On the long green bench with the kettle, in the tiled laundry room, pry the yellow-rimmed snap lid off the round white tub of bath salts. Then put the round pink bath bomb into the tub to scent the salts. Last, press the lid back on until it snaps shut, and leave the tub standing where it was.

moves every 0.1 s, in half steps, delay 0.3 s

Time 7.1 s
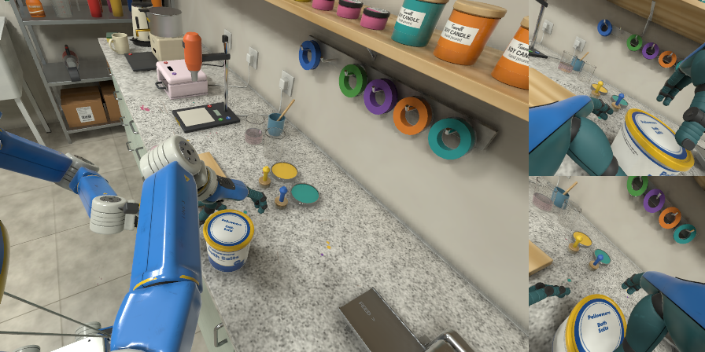C540 R493620357502600501589498545096t515474615i521620615m504621616e479576262 L481638363586534463460501408096t515524617i521383618m504383618e375649413

hold
R498506499 L507504495
R498514499 L517510491
R500524500 L526512487
R501530503 L528512486
R503532504 L530514487
R501532503 L530514487e523496488
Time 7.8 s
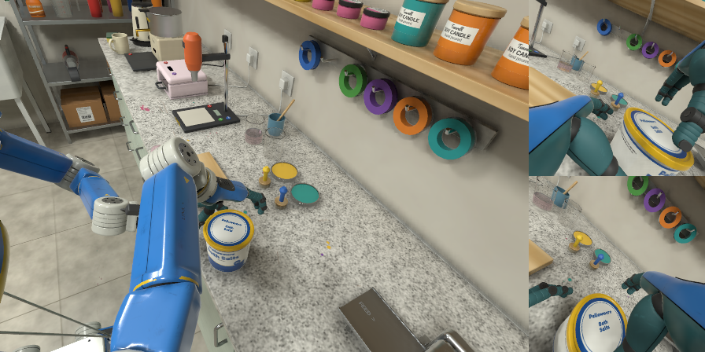C540 R493622357502600501589498545096t515474615i521620615m504621616e480577262 L483639362586534463460501408096t515524617i521383618m504383618e376649412

R499526502502500501500 L526512487
R499520502 L518510489
R497512501 L508504493
hold
hold
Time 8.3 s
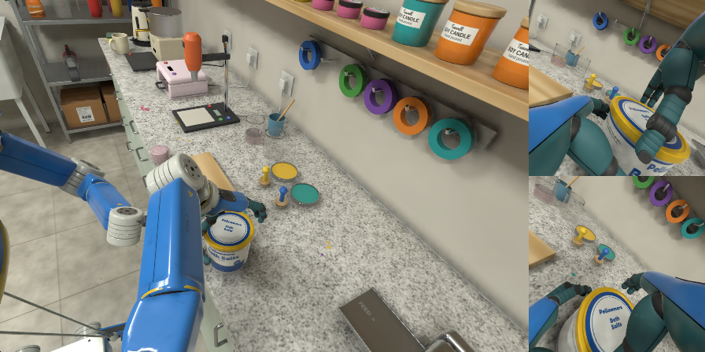C540 R494630358501600501589498545096t515474615i521620615m504621616e480582262 L491644359586534463460501408096t515524617i521383618m504383618e382649408

hold
R497496498498500499500i500488508m500488508 L495496504t500494503i500505503m500504503
R494494494 L492496507
Ri500486507m500488507 Li500505503m500505503
R495496497t500502501i500493502m500500499 Li500505503m500505503
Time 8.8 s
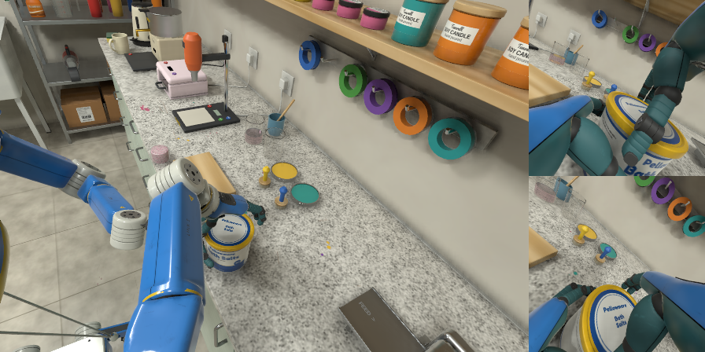C540 R494632358501600502589498545096t515474615i521620616m504620616e480583262 L492644358586534463460501408096t515524617i521383618m504383619e383649407

Rt500513506i499488504m500499499 L497498501t500503498i500505503m500505503
Rt501525509i499483505m500495499 Li500505503m500505503
Rt501530509i499478505m500491501 Li500505503m500505502
Ri499476505 Li500505502m500505501
Rt500527506i499473507m500492502 Li500504501m500505500
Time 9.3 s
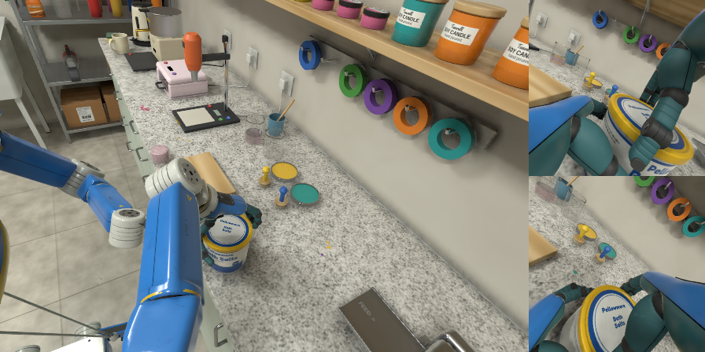C540 R493632357501600501589498545096t516477617i521609622m504609622e480582262 L492644359586534463460501408096t515520619i521391623m504390624e382649408

Li500502501m500505500
Rt499526505 Li500506500m500506500
Li500506500m500506500
R500506500497502501500 Lm500506500
Li501500500m500506500
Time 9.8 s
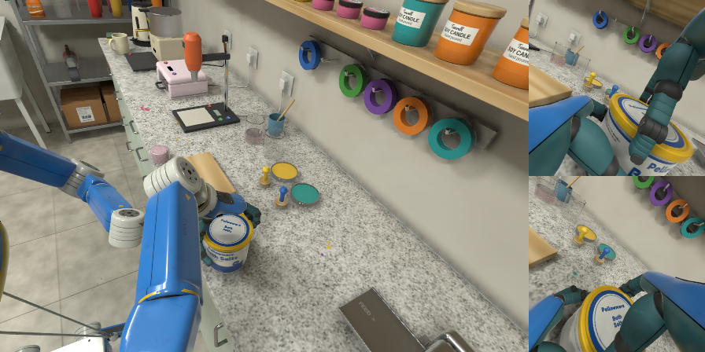C540 R493631357502600502589497545096t516481620i522611622m504606624e480582262 L491644359586534463460501408096t515522618i521397625m504398625e381649408

Rt499525505i498472507m501492501 Li500499500m500506500
Lt500495502i500504501m500502500
R501506498499500502500 Lt500485504i500512501m500504500
Lt500474506i500519501m500509500
Lt500470505i499523500m500512500
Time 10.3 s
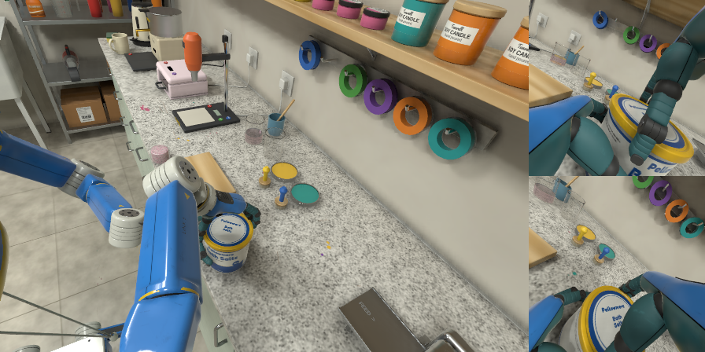C540 R493631357502600502590497544096t515481620i522611622m504606624e480582262 L491644359586534463460501408096t515522618i521402625m504405625e381649408

Li499524501m500513500
R498506499t501524505m501491501 Li499526501
R498504499 Lm500514499
R498500499 Lt499475502
R498498499t502523504i497471506
R497496498
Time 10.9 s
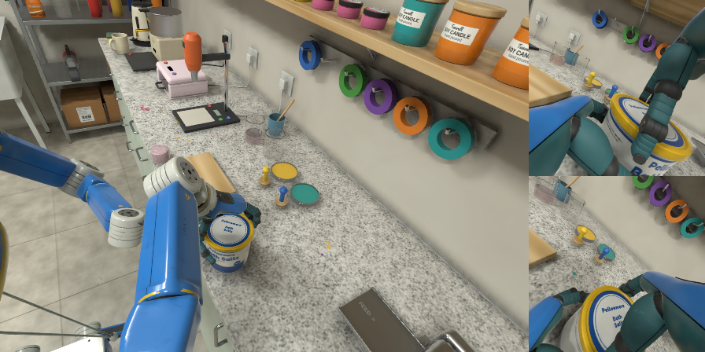C540 R493631357502600502589497545096t514482620i523611622m504607624e480582262 L491644358586534462460501409094t516513622i521403625m504404625e381649408

R497492498
R497490501t502521503i496469507m501488500
R498488499
R497490498t502519503m501486501 L499498502t497477502i499528500m501515499
L499498502500498500500
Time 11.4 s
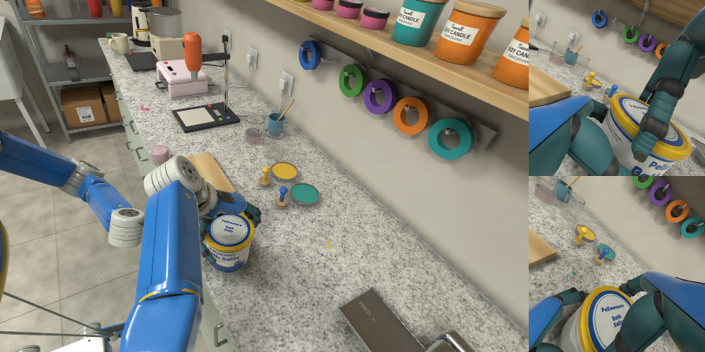C540 R493630357502600502589498545096t515483621i523612622m504609624e480582262 L491644358586534462459501409094t516513623i521403625m504403625e381649408

Rt500518503m501484502
hold
hold
R497498498
R497496498t499517502m501486501
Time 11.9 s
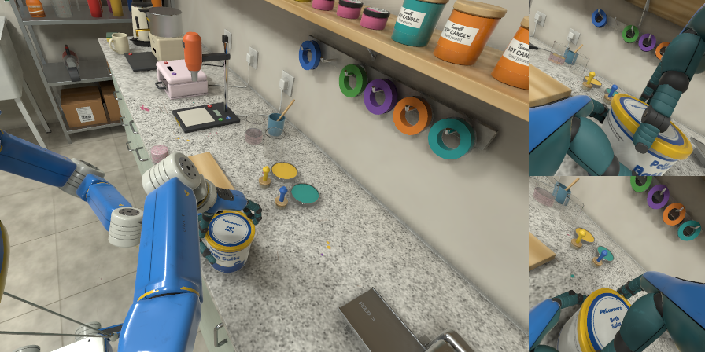C540 R493628357503600502589496545096t517484621i522607623m504609624e480581261 L491644358586534461459500409094t517513622i521403625m504404625e381649408

R497494496 Lt497477502i500527500m501514500
R497492496t497515502i497476505m501487501
hold
Rt499524503i500479503m499488502
Rt499524503i501486499 Lt493478502
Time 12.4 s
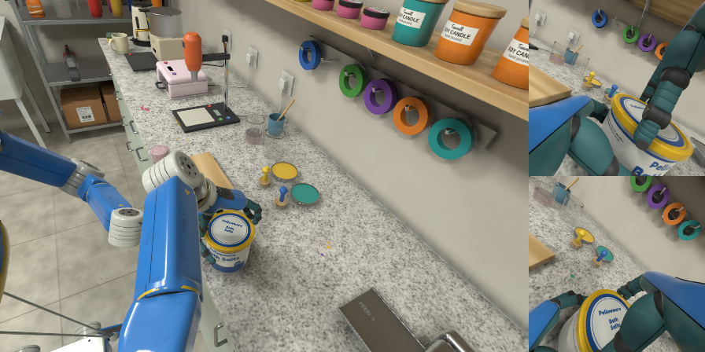C540 R493627357503600502589497545096t518484621i522606624m504608624e480581262 L491644358586534462459500409094t516513622i522403625m504404625e381649408

R503508499t499518503i501490498m499492500
Rt499517504m500494499
Rt499514504i501491499m500497500 L499500502500500500500t491478502
hold
hold
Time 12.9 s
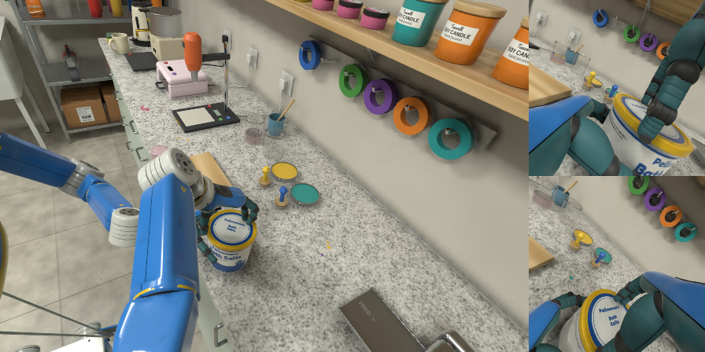C540 R493626357504600503590496544084t517492623i520590627m504593625e480580261 L492644359586534462460499408094t519513623i521403625m504404625e382649408

hold
L502500501500500500500t492479502
hold
hold
hold
R503502502t499513503i500495500 Lt494486502i499519501m501510500
